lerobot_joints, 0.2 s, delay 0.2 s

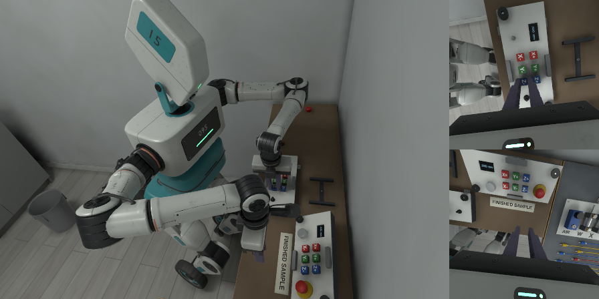R joints 128 41 -122 97 -63 83 28, 468 -230 169, 0 0 -100, 32 -95 0, 23. L joints 91 23 -91 111 -88 97 16, 364 77 52, -4 13 -99, 95 30 1, 19. Torso joints 248. Base. Camera 664 -516 868, -48 57 -67, 84 53 -16
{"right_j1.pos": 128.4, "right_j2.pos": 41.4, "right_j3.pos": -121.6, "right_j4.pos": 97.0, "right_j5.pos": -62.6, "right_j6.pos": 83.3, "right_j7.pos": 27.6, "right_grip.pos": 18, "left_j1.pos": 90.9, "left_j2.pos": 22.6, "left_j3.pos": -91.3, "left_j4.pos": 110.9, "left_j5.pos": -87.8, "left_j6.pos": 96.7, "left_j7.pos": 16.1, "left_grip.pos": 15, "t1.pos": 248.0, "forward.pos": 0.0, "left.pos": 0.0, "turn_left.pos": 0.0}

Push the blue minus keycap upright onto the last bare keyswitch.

{"right_j1.pos": 128.4, "right_j2.pos": 41.4, "right_j3.pos": -121.6, "right_j4.pos": 97.0, "right_j5.pos": -62.6, "right_j6.pos": 83.3, "right_j7.pos": 27.6, "right_grip.pos": 18, "left_j1.pos": 90.9, "left_j2.pos": 22.6, "left_j3.pos": -91.3, "left_j4.pos": 110.9, "left_j5.pos": -87.8, "left_j6.pos": 96.7, "left_j7.pos": 16.1, "left_grip.pos": 27, "t1.pos": 248.0, "forward.pos": 0.0, "left.pos": 0.0, "turn_left.pos": 0.0}
